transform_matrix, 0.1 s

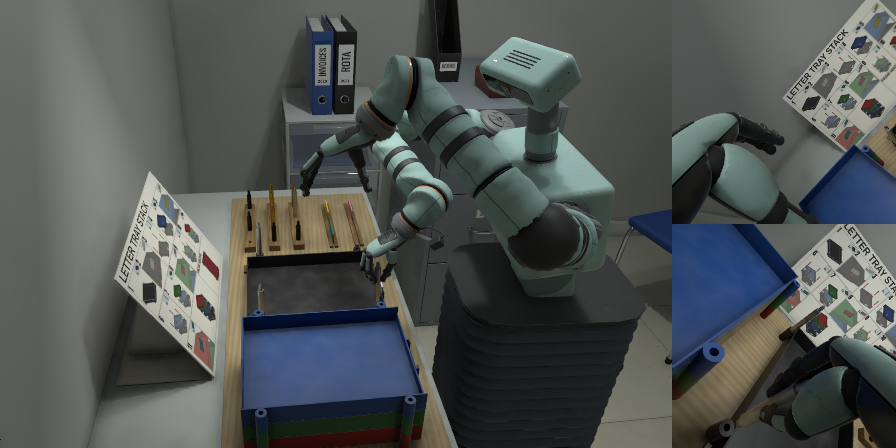R 393 103 147, 0 0 -100, 100 7 0, 5, tips 14 30 104, 18 48 105, 4 47 104. L 499 253 447, 0 0 -100, -100 0 0, 81, tips 13 10 103, 18 -89 104, 3 -90 105. Base. Camera 564 1072 888, -7 -85 -53, -100 6 3
right matrix: -0.066 0.998 -0.002 0.393 0.998 0.066 0.000 0.103 0.000 -0.002 -1.000 0.147; gripper: 0.005; thumb: 0.014 0.030 0.104; index: 0.018 0.048 0.105; middle: 0.004 0.047 0.104
left matrix: 0.001 -1.000 0.001 0.499 -1.000 -0.001 -0.003 0.253 0.003 -0.001 -1.000 0.447; gripper: 0.081; thumb: 0.013 0.010 0.103; index: 0.018 -0.089 0.104; middle: 0.003 -0.090 0.105
base: 0.000 0.000 0.000

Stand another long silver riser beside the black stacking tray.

right matrix: -0.068 0.998 -0.001 0.394 0.998 0.068 0.003 0.101 0.004 -0.001 -1.000 0.130; gripper: 0.000; thumb: 0.014 0.036 0.102; index: 0.017 0.044 0.103; middle: 0.004 0.045 0.103
left matrix: 0.001 -1.000 0.001 0.499 -1.000 -0.001 -0.002 0.253 0.002 -0.001 -1.000 0.447
